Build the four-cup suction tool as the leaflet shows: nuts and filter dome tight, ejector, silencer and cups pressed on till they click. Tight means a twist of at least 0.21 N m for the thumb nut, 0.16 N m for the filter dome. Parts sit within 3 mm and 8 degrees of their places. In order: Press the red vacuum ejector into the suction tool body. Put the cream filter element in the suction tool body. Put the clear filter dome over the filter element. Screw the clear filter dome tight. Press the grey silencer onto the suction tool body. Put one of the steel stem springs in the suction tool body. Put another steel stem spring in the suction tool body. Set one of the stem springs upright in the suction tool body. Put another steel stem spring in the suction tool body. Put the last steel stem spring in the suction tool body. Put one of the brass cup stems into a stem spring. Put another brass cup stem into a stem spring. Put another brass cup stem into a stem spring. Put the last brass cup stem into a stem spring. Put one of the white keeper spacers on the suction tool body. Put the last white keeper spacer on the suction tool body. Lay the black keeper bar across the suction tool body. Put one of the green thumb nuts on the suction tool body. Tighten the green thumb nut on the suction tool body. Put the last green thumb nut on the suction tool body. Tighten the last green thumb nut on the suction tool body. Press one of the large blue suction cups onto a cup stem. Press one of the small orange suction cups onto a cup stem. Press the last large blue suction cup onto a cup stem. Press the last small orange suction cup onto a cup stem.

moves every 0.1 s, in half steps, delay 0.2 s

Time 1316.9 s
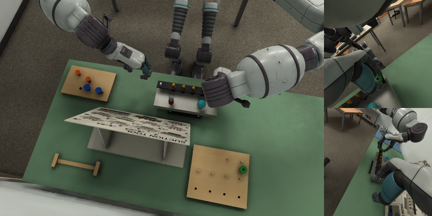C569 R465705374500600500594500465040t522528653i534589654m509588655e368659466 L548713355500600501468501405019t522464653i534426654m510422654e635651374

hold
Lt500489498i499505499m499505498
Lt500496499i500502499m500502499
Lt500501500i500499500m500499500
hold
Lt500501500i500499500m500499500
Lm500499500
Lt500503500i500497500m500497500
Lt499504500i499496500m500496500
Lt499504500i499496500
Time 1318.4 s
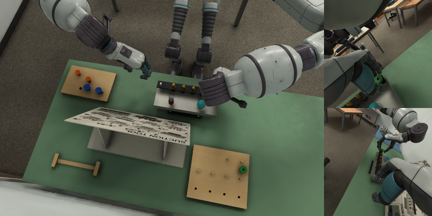C569 R465705374500600500594500465040t522528653i534589654m509588655e368659466 L548713355501600500465501406032t522469653i534417655m510417654e634650373

L498500500500478500500e515508505
L500500500500460500500e527508511
L502500500500446500500
L502500500500430502500
L500500500500418502500
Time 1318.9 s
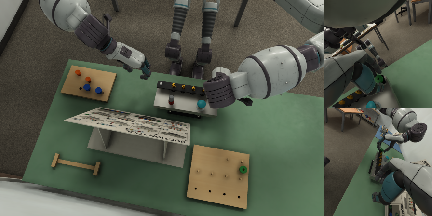C569 R465705374500600500594500465040t522528653i534589654m509588655e368659466 L548713355501600500490500401031t522468653i534416655m509417654e638652375

L502500500500410502500
L502500500500410502500e576506547
Re500498500 L502500500498410502500e579506552
L500500500498410502500e578504557
L500496500498410502500e577496561
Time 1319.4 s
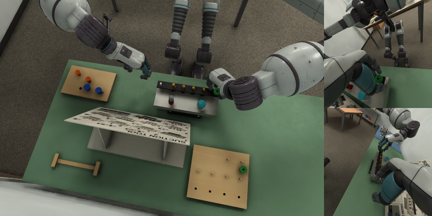C569 R465705374500600500594500465040t522528653i534589654m509588655e368660466 L548713355502600500560499420031t522468653i534416655m509417654e655652385

L502502502500412502500
L502496500499412504500
L502502502499412504500
L500498500496414503500
L498498500498420502500e537478548
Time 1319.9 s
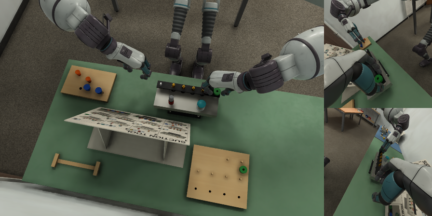C569 R465705374500600500594500465040t522528653i534589654m509588655e368659466 L548713355501600501599499484031t522468653i534416655m509417654e671649399

L498498502498424502500e525478538
L500500502498428500500e520476531
L500496502496432501500
L500498502498432500500
L498498502498432500500e492478501
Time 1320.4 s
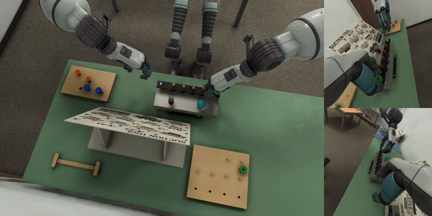C569 R465705374500600500594500465040t522528653i534589654m509588655e368659466 L548713355501600501588499547031t522468653i534416655m509417654e676642407

L500500500498428498500e485488486
L500500500498424498500e473486477
L500500498498420498500e457470465
L498502500498416498500e439460455
L496498501498412498500e423450445
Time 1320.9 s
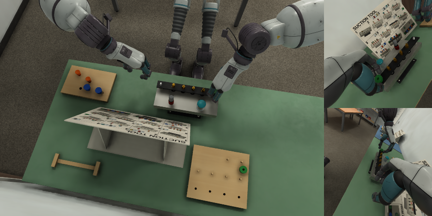C569 R465705374500600500594500465040t522528653i534589654m509588655e368660466 L548713355500600502543499590031t522468653i534416655m509417654e671637404

L498500500497410496500e413462437
L498500500499410496500e404466435
L500502498499410496500e399468438
L498498498499412496500e396464444
L498502500499412496500e397472450
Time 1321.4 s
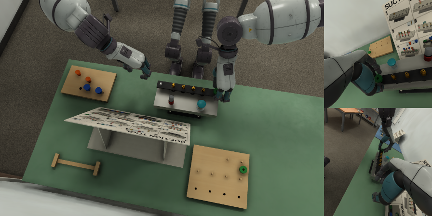C569 R465705374500600500594500465040t522528653i534589654m509588655e368659466 L548712355498600501468499595031t522468653i534416655m509417654e651628391

L498500500501414496500e406476457
L500500500501424496500e417472471
L500498500501438496500
L500500502501454496500
L500498500499470496500
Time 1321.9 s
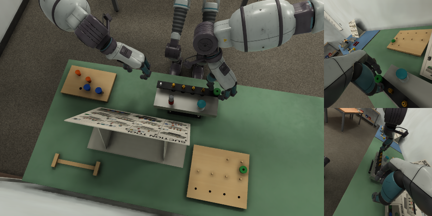C569 R465705374500600500594500465040t522528653i534589654m509588655e368659466 L548713355499600500416499554031t522468653i534416655m509417654e632622382

L500500500500486498500
hold
hold
Lt500497500i500503500m500502500
Lt500495500i500505500m500505500
Lt500495500i500505500
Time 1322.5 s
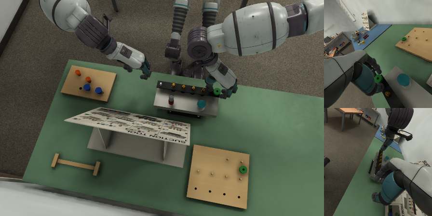C569 R465705374500600500594500465040t522528653i534589654m509588655e368659466 L548713355500600500409500542031t522468653i534416655m509417654e628621381

Lt500495500i500505500m500505500
Lt500501500i500505500m501500500
Lt500498499i500501499m500501499
Lt500492498i499503499m500503499
Lt501486496i499504498m499506498
Lt500488497m500505498
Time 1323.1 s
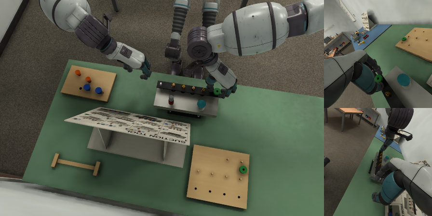C569 R465705374500600500594500465040t522528653i534589654m509588655e368659466 L548713355500600500409500542023t522465653i534422654m509421654e628621381

hold
Lt500490498
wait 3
L502500500t501489497i499505499
L502500500500506500500
L502500500500514500500t501488497
L500500500500524500500t500487496m499506498
L500500500500532500500t501485496i499506498e524504508
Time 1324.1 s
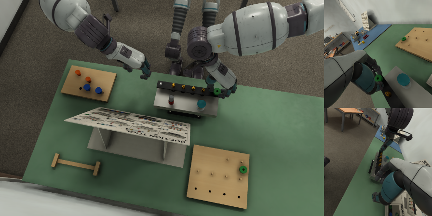C569 R465705374500600500594500465040t522528653i534589654m509588655e368659466 L548713355500600500410500544021t522463653i534423654m509422654e629621381

L500500500500542500500e533508512
L502500500500548500500e542508517
L502500500500552500500e549508521
L500500500500552502500
L502500500500552502500
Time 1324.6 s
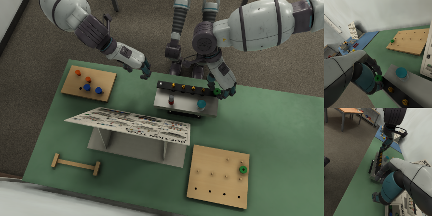C569 R465705374500600500594500465040t522528653i534589654m509588655e368659466 L548713355501600501429500571020t522463653i534423654m508422654e637623384

L502500498500552502500
L500500498498552502500
L500500498498552502500e562526529
L502500498500552502500e565530531
L502500498500552502500e563530533
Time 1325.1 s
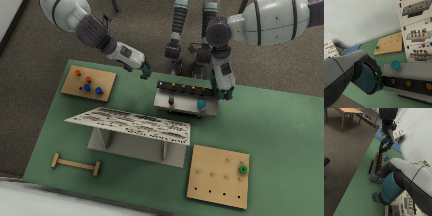C569 R465705374500600500594500465040t522528653i534589654m509588655e368659466 L548713355501600500467500595020t522463653i533423654m508422654e650626391

L502500498500552502500e562530535
L502500498500552502500t500486496e560532536
L502500498500552502500e556532536
L500500498500552502500e551532535
L500498498500554502500
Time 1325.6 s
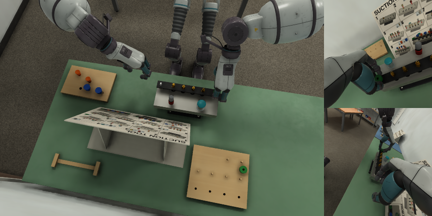C569 R465705374500600500594500465040t522528653i534589654m509588655e368659466 L548713355501600501512499599020t522463653i534423654m508422654e664633399

L500498498500554502500
L500498498501552504500
L500500498501552504500
L500500498500552502500
L500498498500552502500
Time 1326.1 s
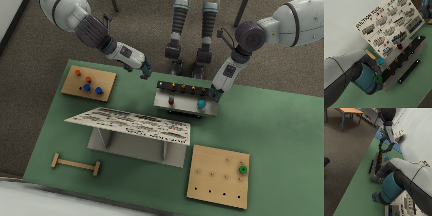C569 R465705374500600500594500465040t522528653i534589654m509588655e368660466 L548713355501600500554499584020t522463653i534423654m508422654e673639406

L500498498500552502500e514520508
L499498496502552502500e511522502
L500500498502552502500e503520495
L498500498502552502500e498520490
L498498498502552502500e495518487
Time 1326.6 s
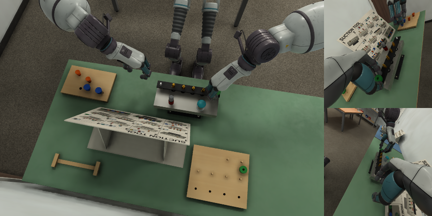C569 R465705374500600500594500465040t522528653i534589654m509588655e368660466 L548713355501600500586500551020t522463653i534423654m508422654e676643408

L498498498502552502500e490520481
L498500498502552500500e487520476
L498498498500552500500t499486496
L498498498502552500500
L498498498502552502500
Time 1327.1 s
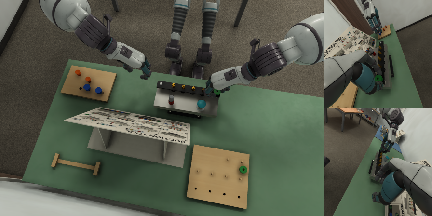C569 R465705374500600500594500465040t522528653i534589654m509588655e368659466 L548713355500600500600500509020t522463653i534423654m508422654e674648403

L498498498502552500500
L498500498502552500500
L498500500502554500500
L498498500502554500500
L498498500502552500500
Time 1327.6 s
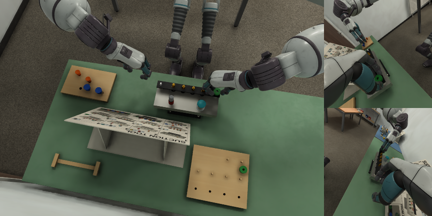C569 R465705374500600500594500465040t522528653i534589654m509588655e368659466 L548713355500600500594500465020t522463653i534423654m508422654e667651396

L496500501502552498500e456506461
Re500500500 L496500501502552498500e456508461
L498498500502552498500
L498498500502552498500
L498500500502552498500
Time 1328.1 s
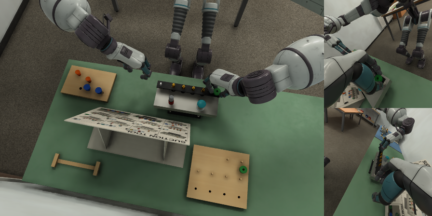C569 R465705374500600500594500465040t522528653i534589654m509588655e368659466 L548713355500600500569500427020t521463653i534423654m508422654e658652387

L498498500500554498500
L498500500500554498500
L498500500502552498500
L498498500502552498500e454504472
L498500502500552498500
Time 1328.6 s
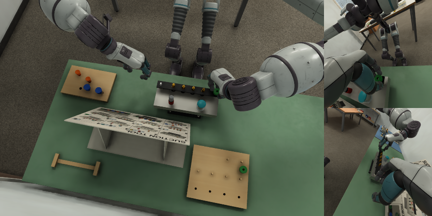C569 R465705374500600500594500465040t522528653i534589654m509588655e368659466 L548713354499600500530500405020t521463653i534423654m508422654e647651380

L498500502500554498500
L498498502500554498500
L498500500502552498500
L498498500500546498500
L498498502500540498500e470484489
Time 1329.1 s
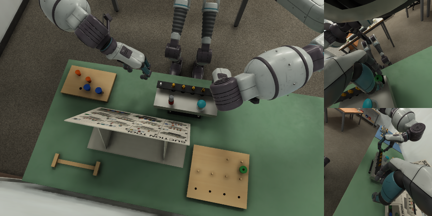C569 R465705374500600500594500465040t522528653i534589654m509588655e368659466 L548713354499600500485500401020t521463653i534423654m508422654e637651375

L498498502500530498500e479476496
L498498502500520498500e481474497
Le490482500
L498498502500504500500
hold
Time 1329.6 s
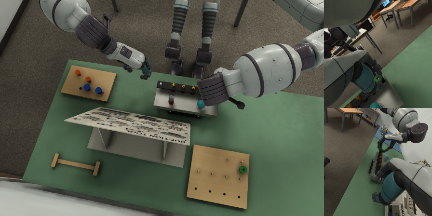C569 R465705374500600500594500465040t522528653i534589654m509588655e368659466 L548713354500600500459500409020t521463653i534423654m508422654e632647373

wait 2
Lt500493499i500503500m500503499
Lt500499500i500499500m500501500
Lt500501500m500499500
hold
Lt500500499i500499500m500499500
Lt499501500i500499500m500498500
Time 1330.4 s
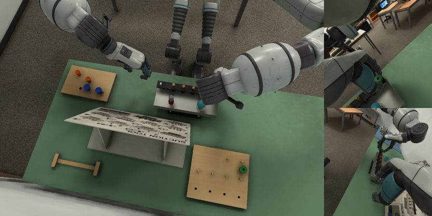C569 R465705374500600500594500465040t522528653i534589654m509588655e368660466 L548713355500600500458500409023t522465653i534422654m508421654e632647373

Lt499503500i500496500m500497500
Lt499503500
Li500498500
Li500499500m500499500
Li500499500
L502500500
L502500502500494500500t501500500i500499500m501499500
L500500502500484500500
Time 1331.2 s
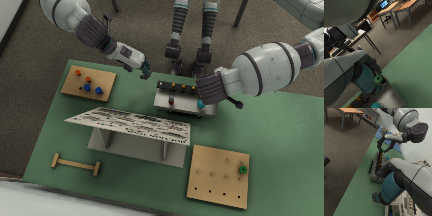C569 R465705374500600500594500465040t522528653i534589654m509588655e368660466 L548713355500600500458500409030t521468653i534418654m508417654e632647373

L500500500500468500500
L500500498500452500500
L502500500500436500500
L500500500500422500500
L502500500500412502500e570506536
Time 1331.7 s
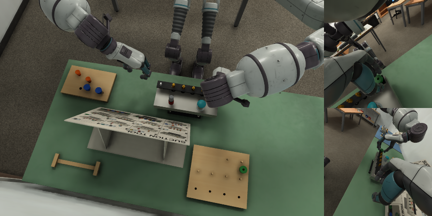C569 R465705374500600500594500465040t522528653i534589654m509588655e368660466 L548713355501600500482500402031t522468653i534417654m509416654e637647376

L502500500500410502500e577508542
L502500500498410502500e580508548
L500500500498410502500e579506552
L500498500498408502500
L502498500501408504500
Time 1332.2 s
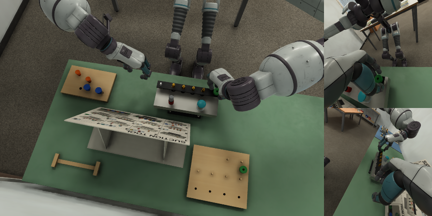C569 R465705374500600500594500465040t522528653i534589654m509588655e368660466 L548713355502600500554499416031t522468653i534417654m509416654e654647386

L500498502499410504500
L500500502498410502500
L500498502498412502500
L500498500498416502500
L498498500496422503500e533472547
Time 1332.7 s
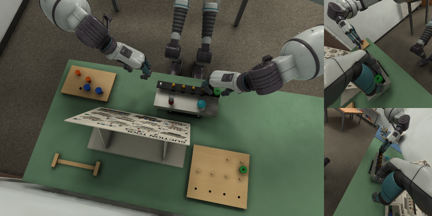C569 R465705374500600500594500465040t522528653i534589654m509588655e368660466 L548713355502600501598499479031t522468653i534417654m509416654e670643400

L498498502496428503500
L500498502498432502500
L500500502498434500500
L498500500498436500500e492462514
L498500502498436498500e494488501
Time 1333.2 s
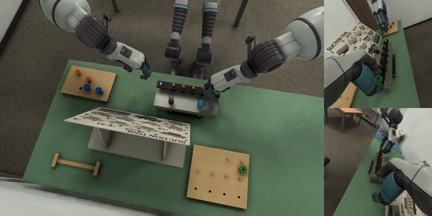C569 R465705374500600500594500465040t522528653i534589654m509588655e368659466 L548713355500600502591499543031t522468653i534417654m509416654e674634409

L500500502498432498500e497524484
L500498500498424498500e488530470
L500500498498418498500e468506459
L498500498498414498500e442474452
L496498501497412496500e423452445
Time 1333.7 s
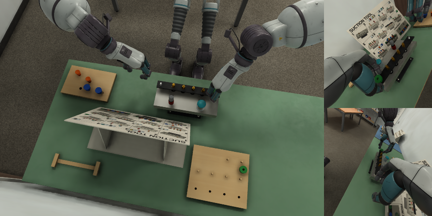C569 R465705374500600500594500465040t522528653i534589654m509588655e368660466 L548713355500600502550499586031t522468653i534417654m509416654e671636405

L498498500497410496500e413460437
L500500500497408496500e402466435
L500500500499408496500e397466438
L498502500499410496500e392466443
L496498501499410496500e395470451
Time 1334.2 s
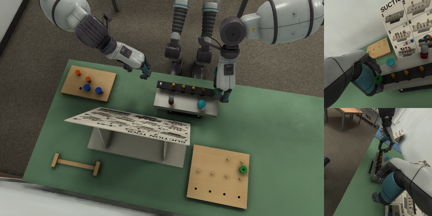C569 R465705374500600500594500465040t522528653i534589654m509588655e368660466 L548713355498600500475499597031t522468653i534417654m509416654e651627391

L498498500501414496500e406478457
L500500502501424496500
L500498500501438496500e435476480
L500502502501456496500e451480489
L498498500500472498500e468488494
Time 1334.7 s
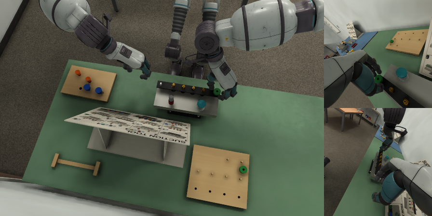C569 R465705374500600500594500465040t522528653i534589654m509588655e368659466 L548713355499600500418499557031t522468653i534417654m509416654e632622382

L498498500500488498500
hold
hold
Lt500497500i500502500m500503500
Lt500495500i500504500m500505500
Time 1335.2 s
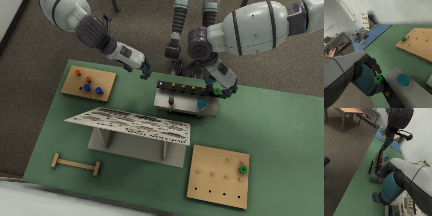C569 R465705374500600500594500465040t522528653i534589654m509588655e368659466 L548712355500600500409500542031t522468653i534417654m509416654e628620381

hold
Lt500496500i500504500m500505500
Lt500501500i500504500m500501500
Li500504500
Lt500497499i499500500m500502499
Lt500491498i499501499m499504498
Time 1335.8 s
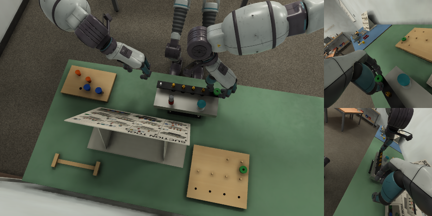C569 R465705374500600500594500465040t522528653i534589654m509588655e368659466 L548712355500600500409500542024t522466653i534423655m509421655e628620381

Lt500490498m499505498
Lt500490498i500503499
Li500504499m500505499
hold
Lt500491498
L502502500m500505498
L502502500500504500500
L500502500500512500500
L500502500500522500500t501489497i499504499m500505498
L500502500500532500500t501487497m500506498
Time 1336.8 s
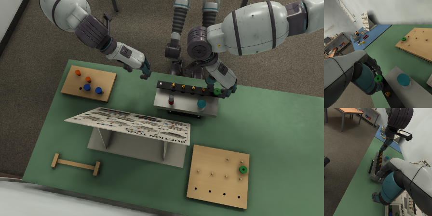C569 R465705374500600500594500465040t522528653i534589654m509588655e368659466 L548713355500600500410500544021t522464653i534423654m509422654e628620382

L500502500500540500500i499505499e533506512
L500502500500548500500e541510515
L502502498500552500500m499507498e548510519
L502502500500552502500e553510523
L500502500500552502500e557514524
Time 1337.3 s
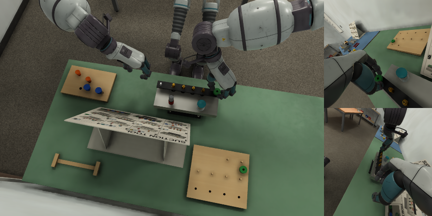C569 R465705374500600500594500465040t522528653i534589654m509588655e368659466 L548713355501600500429500570020t522463653i534422654m509422654e636621385

L500502500500552502500e558516526
L502502500500552502500e560520527
L502502500500552502500e563524531
L500502498498552502500e563526531
L500502500498552502500e563530533
